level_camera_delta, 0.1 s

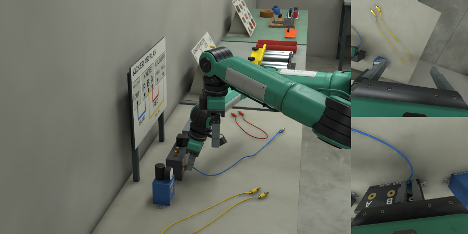R 40 883 1601, -22 97 5, -24 0 -97, 13. L 102 591 1254, 0 100 0, -7 0 -100, 110. Base. Camera 936, -1 39 92, 100 2 0

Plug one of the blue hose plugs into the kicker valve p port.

R488500503500500502487 L498501500500500500500 B500500500
